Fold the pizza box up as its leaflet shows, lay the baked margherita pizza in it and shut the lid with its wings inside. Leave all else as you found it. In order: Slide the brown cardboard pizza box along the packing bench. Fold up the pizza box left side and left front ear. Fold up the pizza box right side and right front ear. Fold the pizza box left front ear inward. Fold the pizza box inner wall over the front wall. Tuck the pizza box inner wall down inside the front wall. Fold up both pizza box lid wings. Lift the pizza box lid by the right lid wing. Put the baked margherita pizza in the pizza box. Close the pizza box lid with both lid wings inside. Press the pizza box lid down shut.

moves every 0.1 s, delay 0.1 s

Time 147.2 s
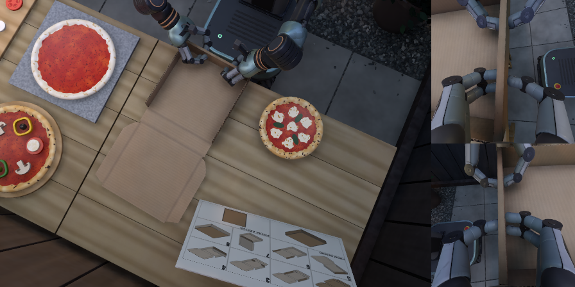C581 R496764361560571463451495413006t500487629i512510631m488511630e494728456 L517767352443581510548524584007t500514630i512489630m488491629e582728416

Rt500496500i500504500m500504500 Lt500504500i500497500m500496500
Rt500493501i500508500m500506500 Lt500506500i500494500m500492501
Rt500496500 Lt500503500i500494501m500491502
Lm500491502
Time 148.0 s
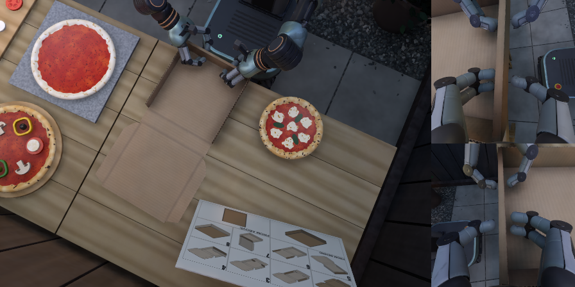C581 R496764361560571463451495413022t500480629i512519631m488518630e494728456 L517767352442581510548525584023t500521630i512481631m488479630e582728416

Lm500503500
hold
hold
Lm500502500
hold
L501499502
hold
L501500501
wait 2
Rt500507500i500494499m500496500 L501489500t500508500i500492500m500492500
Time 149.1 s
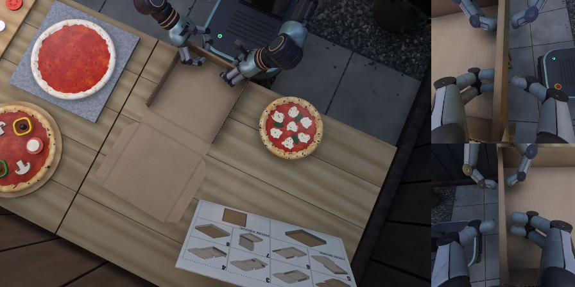C581 R496764361560571463451495413022t500480629i512519631m488518630e494728456 L517767352442581509548525584022t500521630i512481631m488481631e582728416

L502479500m500490500
Rm500496500 L502475500m500492500
Rt500503500i500495500m500496500 L502476500t500502499m500497500
Rt500502500i500495500m500496500 L502476500
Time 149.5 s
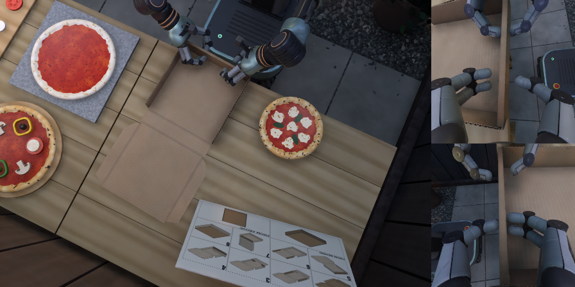C581 R496764361560571463451495413012t500486629i512515630m488515630e494728456 L518761352442581509548525584035t500527630i512475631m488474631e582728416

Rt500503500i500498500m500496500 L502477500
Rt500501499i500498499m500499500 L502485500
Rt500506495i500494496m500495497
Rt500511491i500490494m500491494
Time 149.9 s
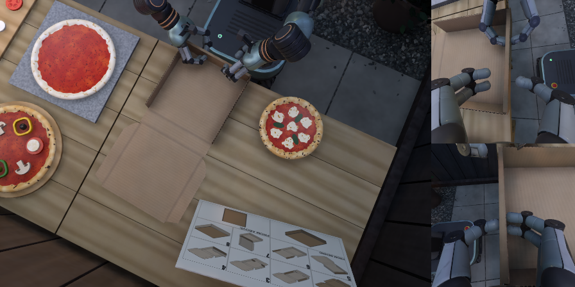C581 R496764361560571463451495413008t500487630i512512631m488512631e494728456 L519751352442581509548525584038t500528629i512473631m488473631e581728414

Rt500513491i500489494m500489494 L500500501
R501499502t500513492i500488494 L500499500499500500500t500503500i500497500m500497500
R502499506500499500500m500489495 L501495493495503500500t500508505i500488509m500489509
R503498511 L502491486490507501500t500511510i500489509
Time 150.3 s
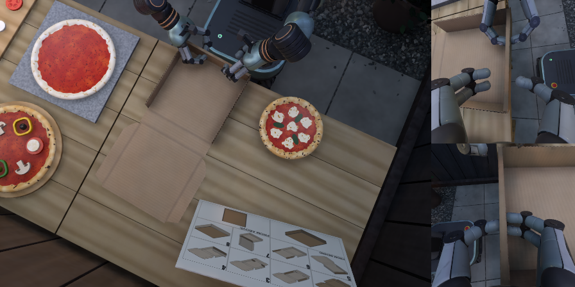C581 R496764361560571463451496413005t500488628i512511630m488511630e494728457 L519751351442581509548525584039t500529629i512473631m488472631e581728414

R503498514500499500500 L503490483488509501500
R503499515500499500500 L503491483487509501500i500497502m500497502
R503499514499498500500 L503492482487509501500
R503499514 L502492483488509501500t500503501
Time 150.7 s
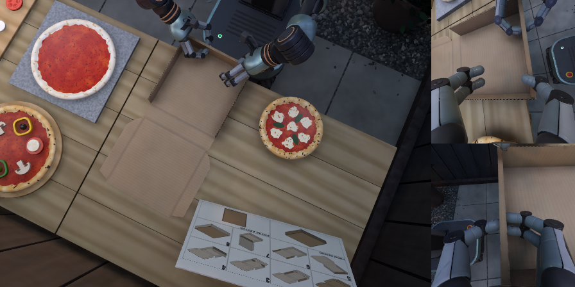C581 R497764366561571464453496412005t500489629i512511630m488511630e495728461 L520748344442581502557539572061t500540639i512461640m488461640e582727409

R502499514500499500500 L501492483488509501500t500500499
R503500514500499500500 L501494483487509501500
R503499513 L500494483487508501500t500499499
R503499514500498500500 L500494483488508501500
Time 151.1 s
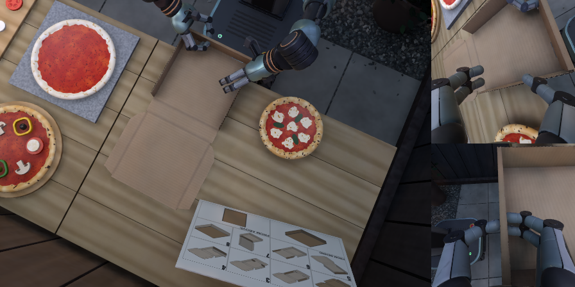C581 R498764372561571465454496411004t500489628i512510630m488510630e497729466 L521746336440580496566552555062t500540639i512461640m488461640e584727404

R502499514 L500495483487509501500
R502499514 L499496483487509501500
R502499514500499500500t500513492i500487494m500489494 L499497483487509501500
R503499514 L499497484488508501500
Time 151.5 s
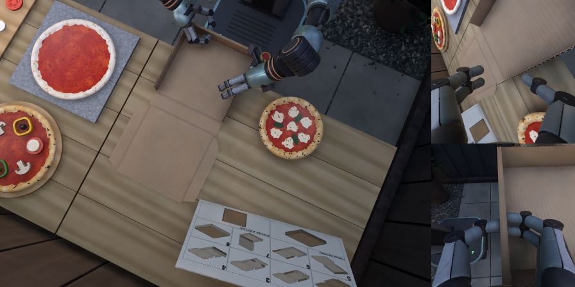C581 R499764378562571466456496410004t500489628i512510630m488510630e498729471 L520744327438578489571562534062t500540639i512461640m488461640e585726400

R503499514499498500500 L498497484488508501500
R503500514 L497498483487509501500
R503499514 L496499483487509501500
R503500513500499500500 L495499483487508501500
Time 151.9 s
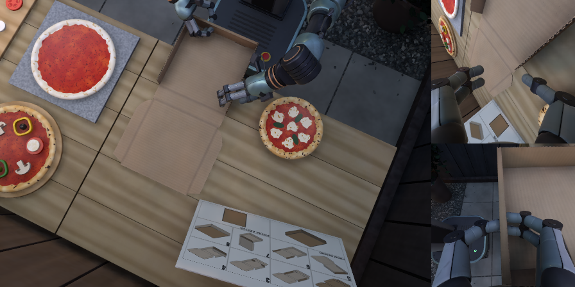C581 R501764384563570467458496410004t500489629i512510631m488510630e499729476 L519744319435574483573567513062t500540639i512461640m488461640e586725396

R502502508498499501500 L495499484488508501500
R501504504496499502500 L495501484488509501500
R501504502495500502500 L495501483487509501500
R500505501495500503500 L495501482487509501500
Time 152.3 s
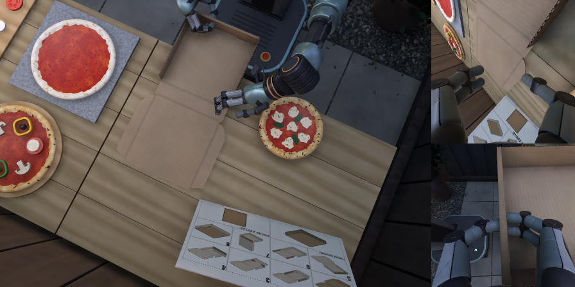C581 R502765387563570466458494409004t500489629i512510631m488510630e500729480 L517744312432570479572569493062t500540639i512461640m488461640e586723392

R500505502495500503500 L495502482488508501500
R501505501495500502500 L495502481487508501500
R501505501495500502500 L494503483487508501500
R501505502496500502500 L493504483488509501500
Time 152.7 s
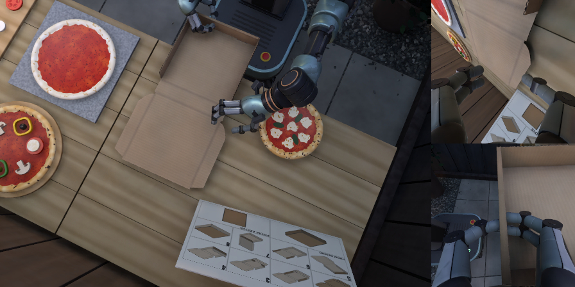C581 R502768387560570461459485410004t500489629i512510631m488510630e501729483 L514745302427564475568566468062t500540639i512461640m488461640e585721387

R500503502497500502500 L494505483488509501500
L494505484487508501500
L494506485487508501500
L494509486488508500500
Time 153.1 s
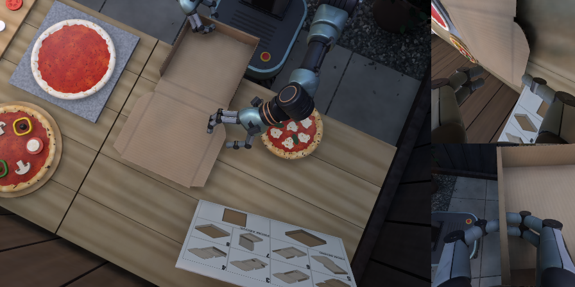C581 R502769388558570458459480411004t500489629i512510631m488510630e502728484 L511748294422558474561559447062t500540639i512461640m488461640e584717382

L494517487492506500500
L494523489496503500500
L497516494
hold
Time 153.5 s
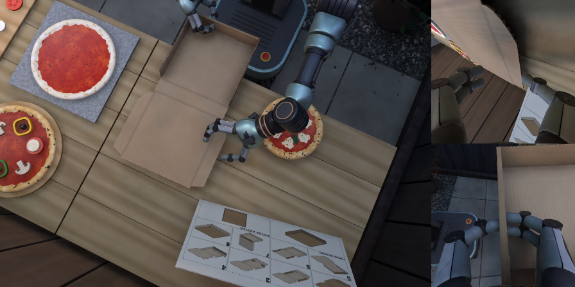C581 R502769388558570458459480411004t500489629i512510631m488510630e502728484 L508755287420554475555552435062t500540639i512461640m488461640e581712375

hold
hold
Ri500488492
R500499500
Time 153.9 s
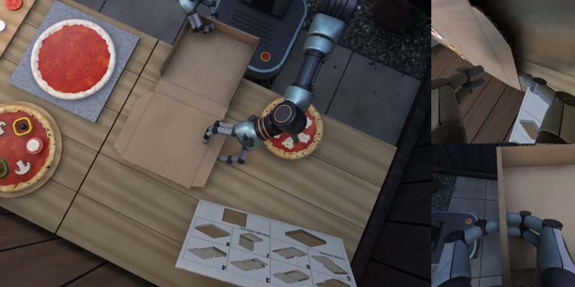C581 R502769388558570458459480411004t500489629i512510631m488510630e502728484 L508756287420554474556552435062t500540639i512461640m488461640e580712375

hold
L499498501
hold
hold
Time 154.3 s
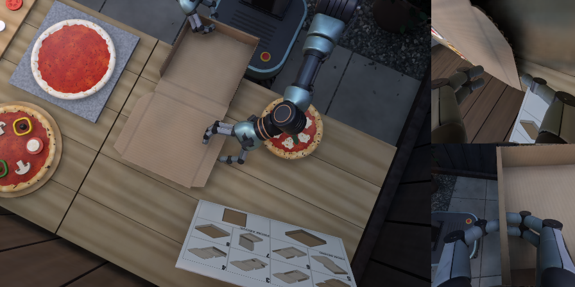C581 R502769388558570458459480411004t500489629i512510630m488510630e502728484 L507756287420554474556552435062t500540639i512461640m488461640e580712375

hold
L501504501499499500500
L501509502499497500500
L499509503500497501500
L497504503
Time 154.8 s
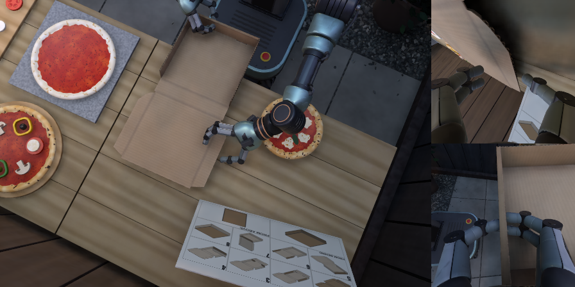C581 R502769388558570458459480411004t500489629i512510630m488510630e502728484 L508758287420554473557551436062t500540639i512461640m488461640e580712375

L494501504
L490500505501500501500
L488499505
L490498505500500501500
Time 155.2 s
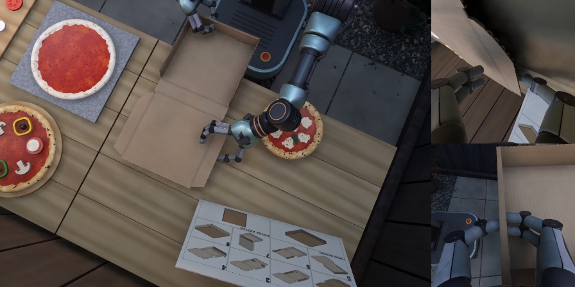C581 R502769388558570458459480411004t500489629i512510630m488510630e502728484 L506760288420553472557552437062t500540639i512461640m488461640e578712376

L490497505500500501500
L491496505501500501500
L495496503
L499497502500500501500
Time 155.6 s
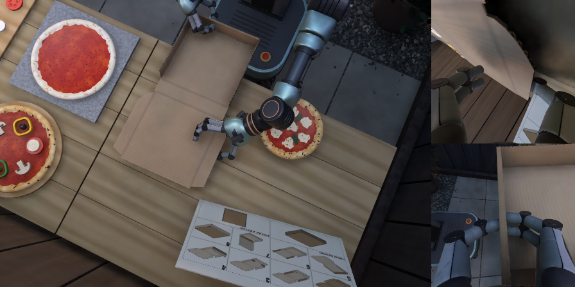C581 R502769388558570458459480411004t500489629i512510630m488510630e502728484 L501760290419552472556554437062t500540639i512461640m488461640e576712377

L500498501
hold
Rt500510494i500490494m500492495
R500498501t500503498i500496498m500497498
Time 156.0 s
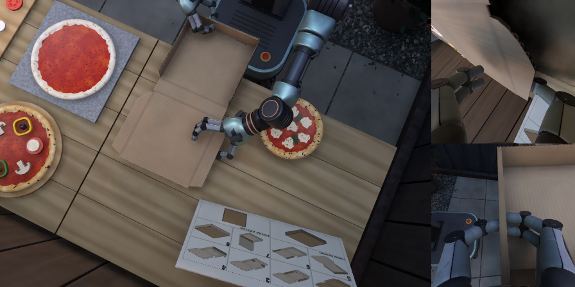C581 R502769388558570458459480411004t500489629i512510630m488510630e502728484 L500759290419551472556555437062t500540639i512461640m488461640e576712377

R501496502t500499500i500501500m500501500
R501489503t500498500i500502500m500502500
R501481504t500497500i500503500m500503500
R501477505t500496500i500504500m500504500
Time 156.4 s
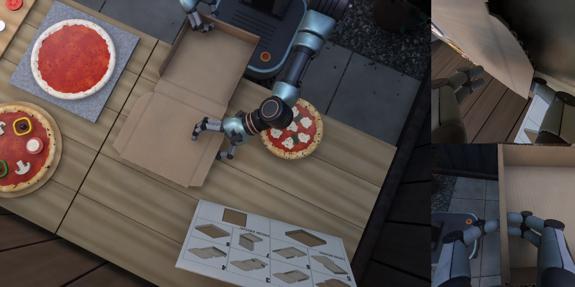C581 R502767388558570458459480411008t500487629i512512631m488511631e503728485 L500759290419551472556555437062t500540639i512461640m488461640e576712377

R500476505t500488501i500513499m500512500
R500477505t500485501i500515499m500515500
R500478505t500489501
R501487503i500506500
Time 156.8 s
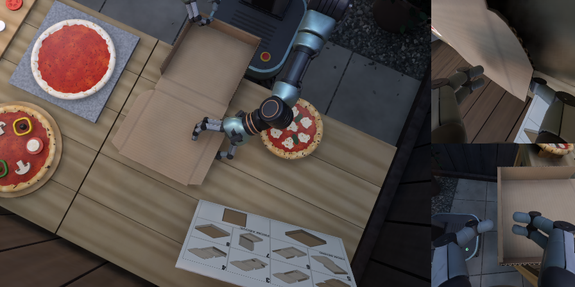C581 R502757390558570458459480411029t500476630i512522630m488521630e503728486 L500759290419551472556555437062t500540639i512461640m488461640e576712377

R501495501
hold
Rt500500499
R498499500t500498499i500503500m500503500
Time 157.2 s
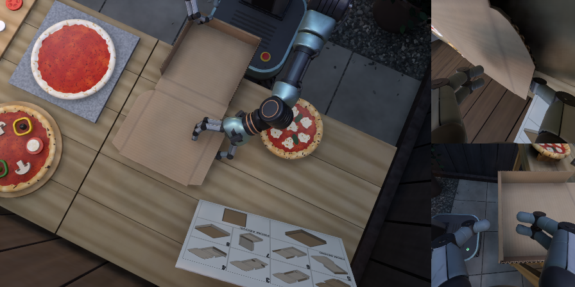C581 R502754390558570458459480411040t500470630i512528630m488528630e504728486 L500759290419551472556555437062t500540639i512461640m488461640e576712377

R491493493496497504500t500493504i500507507m500507507
R483486486492494509500t500491509
R480484483491492511500i500506507m500506507
R480485483492492510500i500505504m500505504
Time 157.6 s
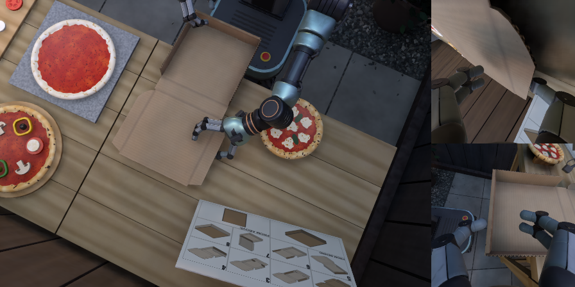C581 R497750387555571456467470411055t500463636i512535637m488535637e500729483 L500759290419551472556555437062t500540639i512461640m488461640e576712377

R480486483491493510500t500497502
R481486483491493511500t500499500
R482487484491493510500t500500499
R482488484491493510500
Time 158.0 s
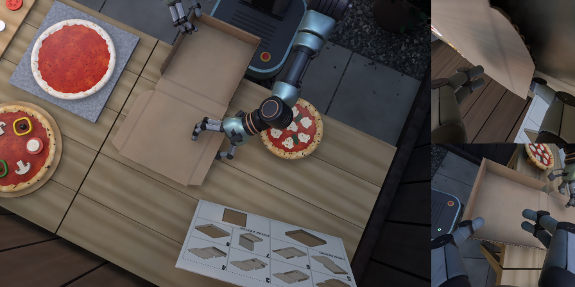C581 R489744379548573453483455412062t500460639i512539640m488539640e492730475 L500759290419551472556555437062t500540639i512461640m488461640e576712377

R481489482491492511500t500499500
R482490482492492511500
R482491483491493511500
R483492483491493510500
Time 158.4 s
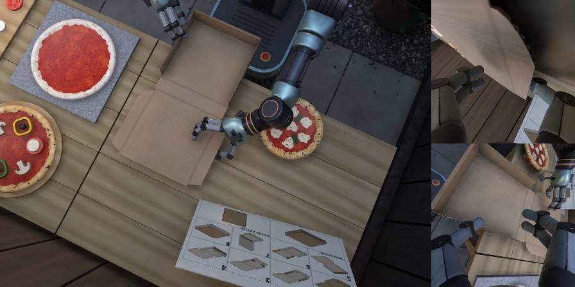C581 R480740371542574449502443418062t500460639i512539640m488539640e485729468 L500759290419551472556555437062t500540639i512461640m488461640e576712377

R483493482491493510500
R483494481491493510500
R485495481491493511500
R485496481491493511500
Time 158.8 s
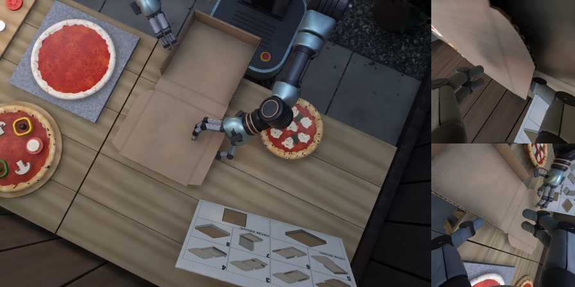C581 R474739364538574444518435426062t500460639i512539640m488539640e479728462 L500759290419551472556555437062t500540639i512461640m488461640e576712377

R486497481491493510500
R486498480491493510500
R486499479491493511500
R486500478491493511500
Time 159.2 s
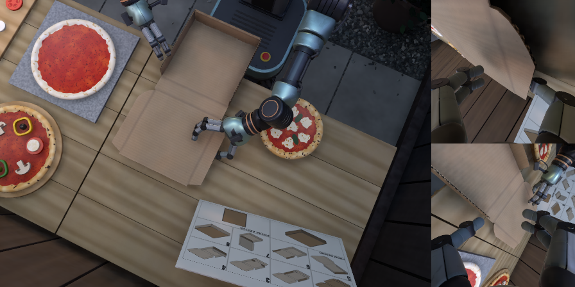C581 R466738354532571437539430440062t500460639i512539640m488539640e476726456 L500759290419551472556555437062t500540639i512461640m488461640e576712377

R487500478491493510500
R486501477491493510500
R486502477491493510500
R486503477491493511500
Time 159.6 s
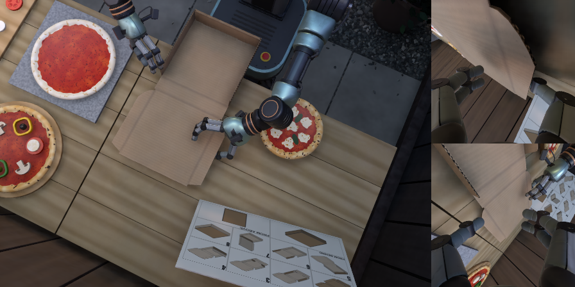C581 R459739344529567432556430455062t500460639i512539640m488539640e473724450 L500759290419551472556555437062t500540639i512461640m488461640e576712377

R486504477491493511500
R486505477491493511500
R486505478491493511500
R488506479491493510500
